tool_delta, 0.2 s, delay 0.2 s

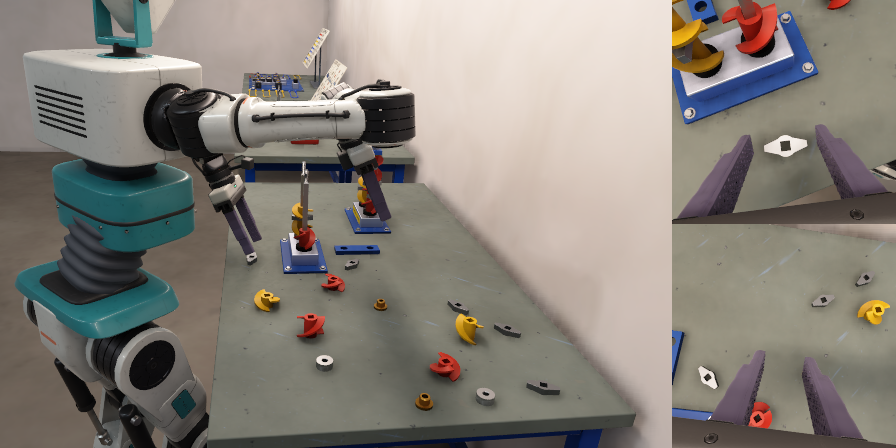R 122 422 1163, 41 91 5, 12 0 -99, 43. L -186 578 1308, 42 91 -4, -10 0 -100, 72. Base. Camera 629, 2 37 93, 100 -5 0

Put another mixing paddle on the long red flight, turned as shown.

R534578545495500509500 L500499501500500500500 B500500500
